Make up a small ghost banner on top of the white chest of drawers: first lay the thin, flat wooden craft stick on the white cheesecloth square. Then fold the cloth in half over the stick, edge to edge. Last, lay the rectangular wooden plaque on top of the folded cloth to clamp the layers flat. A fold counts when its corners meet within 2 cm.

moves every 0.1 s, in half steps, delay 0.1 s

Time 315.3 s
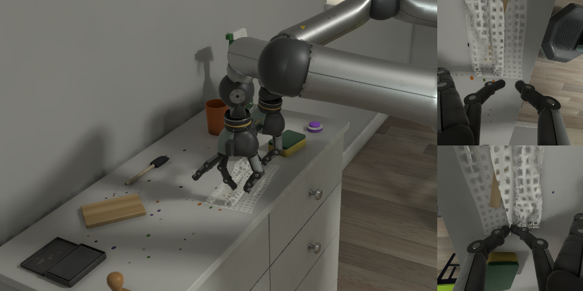C526 R516685604485599509411483542000t500491646i523601631m500507648r477601631e593588618 L500674554499600500589501454017t500518645i523399631m500484647r477397629e522580486

Ri500494505r500494505
Ri500494505r500494505
Ri500493505r500493505
hold
hold
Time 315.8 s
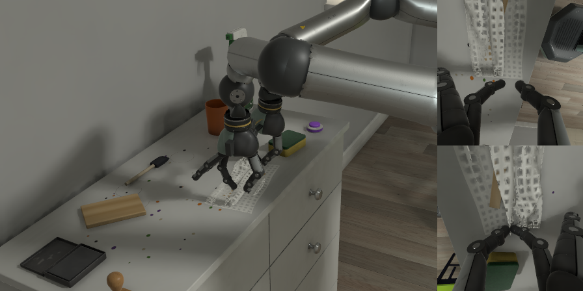C526 R516685604485599509411483542000t500491646i523591639m500507648r477591639e593588618 L500674554499600500589501454017t500518645i523399631m500484647r477397629e522580486

Ri500497502r500496502
Ri500496502r500496502
R503496500r500495503
R504494501i500497501r500495503
R507490498i500496502
R508484496i500495502r500498501
R511482496i500495502
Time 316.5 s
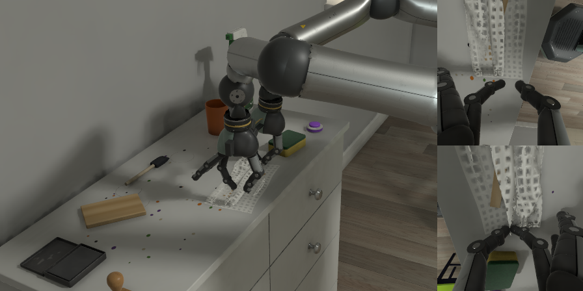C526 R516684604485599509411483542000t500491646i523584642m500507648r477582644e593587619 L500674554499600500589501454017t500518645i523399631m500484647r477397629e522580486

R514482493i500496502
R515484492r500499500
R516486493i500498501
R515492494r500499500e503490500
R511494496r500498501
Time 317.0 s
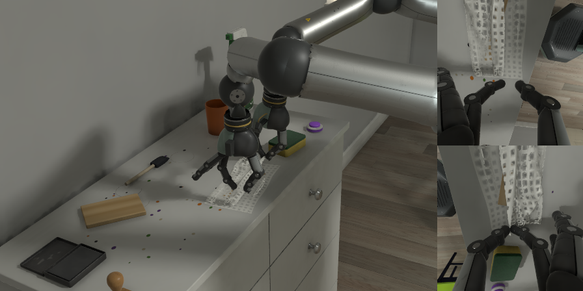C526 R519680602485599509411483542000t500491646i523578645m500507648r477580644e595584621 L500674554499600500589501454017t500518645i523399631m500484647r477397629e522580485

Rr500497501
hold
hold
hold
hold
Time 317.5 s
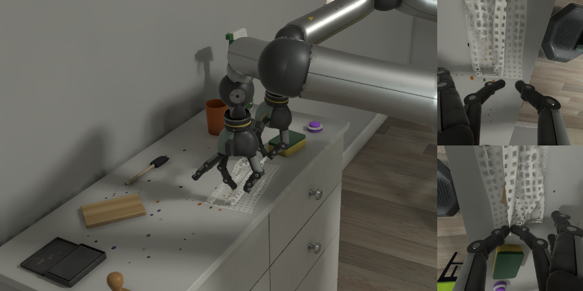C526 R520680601485599509411483542000t500491646i523577645m500507648r477577645e595583621 L500674554499600500589501454017t500518645i523399631m500484647r477397629e522580485

hold
hold
hold
hold
hold
hold
hold
hold
hold
R503498500
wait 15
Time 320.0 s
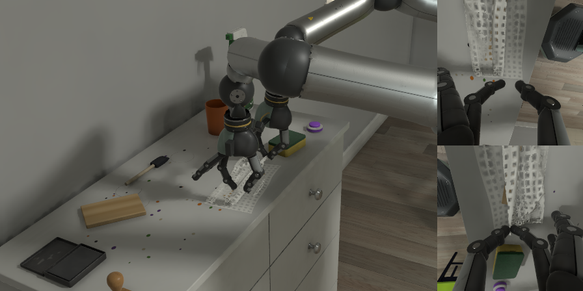C526 R520680601485599509411483542000t500491646i523577645m500507648r477577645e595583621 L500674554499600500589501454017t500518645i523399631m500484647r477397629e522580485

hold
hold
hold
hold
hold
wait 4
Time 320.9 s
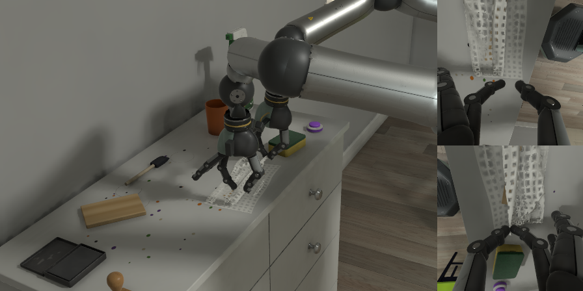C526 R520680601485599509411483542000t500491646i523577645m500507648r477577645e595583621 L500674554499600500589501454017t500518645i523399631m500484647r477397629e522580485

hold
hold
hold
hold
hold
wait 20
